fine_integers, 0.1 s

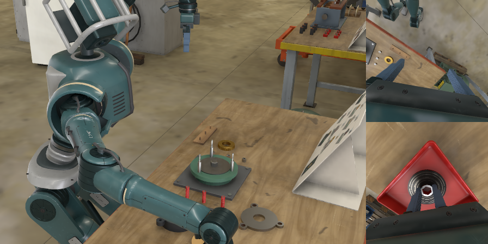R 422 -666 25, 0 0 -100, 79 61 0, 27. L 325 328 295, 0 0 -100, 0 100 0, 110. Base. Camera 371 -1418 822, -3 90 -44, 100 4 2
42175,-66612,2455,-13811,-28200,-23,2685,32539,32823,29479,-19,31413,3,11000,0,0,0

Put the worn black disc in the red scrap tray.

42165,-66611,2462,-13808,-28196,-29,4385,32550,32811,29453,-19,31413,3,11000,-2,-1,0
